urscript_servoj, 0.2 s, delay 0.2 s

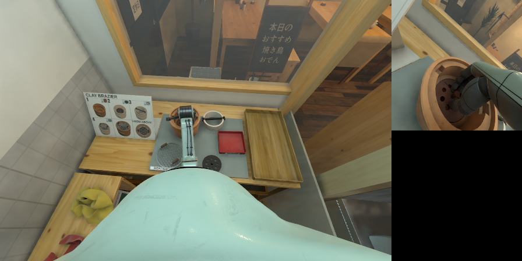R joints 1 16 95 -2 -74 3, 685 3 101, 0 0 -100, 100 -7 0, 28, tips 20 33 148, 30 80 150, 8 80 149, -13 48 80. Torso joints 709. Camera 100 -7 876, 55 -6 -84, -10 -99 0
servoj([0.0163, 0.2805, 1.6576, -0.0340, -1.2924, 0.0512])
rq_move(193)
set_thumb([0.020, 0.033, 0.148])
set_index([0.030, 0.080, 0.150])
set_middle([0.008, 0.080, 0.149])
set_ring([-0.013, 0.048, 0.080])
set_torso([0.709])

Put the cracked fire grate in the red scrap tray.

servoj([0.0160, 0.2794, 1.6592, -0.0344, -1.2911, 0.0518])
rq_move(210)
set_thumb([0.020, 0.037, 0.149])
set_index([0.030, 0.076, 0.150])
set_middle([0.008, 0.076, 0.149])
set_ring([-0.013, 0.049, 0.079])
